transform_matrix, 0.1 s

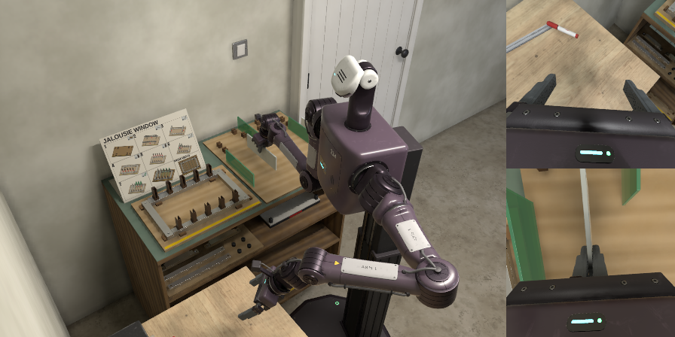R 187 -635 98, 11 -32 -94, -94 -34 0, 6. L 473 273 266, 56 -32 -77, -50 -87 0, 110. Base. Camera 649 1083 1425, -18 -75 -63, -97 25 -2
right matrix: 0.325 -0.939 0.113 0.187 -0.883 -0.344 -0.319 -0.635 0.338 0.004 -0.941 0.098; gripper: 0.006
left matrix: 0.664 -0.500 0.556 0.473 -0.382 -0.866 -0.323 0.273 0.643 0.002 -0.766 0.266; gripper: 0.110
base: 0.000 0.000 0.000

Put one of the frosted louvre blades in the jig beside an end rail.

right matrix: 0.326 -0.939 0.115 0.187 -0.883 -0.345 -0.319 -0.635 0.339 0.003 -0.941 0.105; gripper: 0.000
left matrix: 0.663 -0.500 0.557 0.474 -0.382 -0.866 -0.323 0.273 0.644 0.002 -0.765 0.265
